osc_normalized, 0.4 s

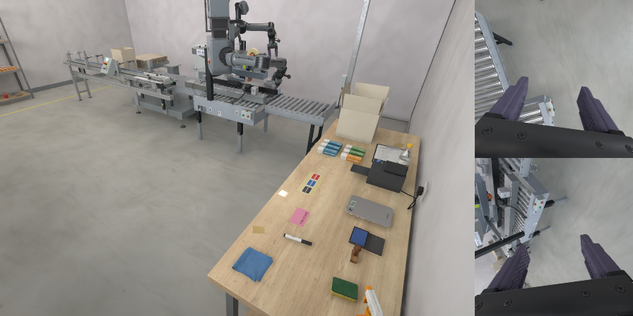R 450 -156 1260, 0 70 -71, 0 -71 -70, 77. L 609 391 1383, 9 -25 -97, -94 -34 0, 74. Base. Camera -316 -2297 1898, 17 83 -53, 98 -20 0

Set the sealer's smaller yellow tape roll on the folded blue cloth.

[0.000, 0.000, 0.000, 0.000, 0.000, 0.000, -0.63, 0.000, 0.000, 0.000, 0.000, 0.000, 0.000, -0.58, 0.351, 0.690, 0.118]
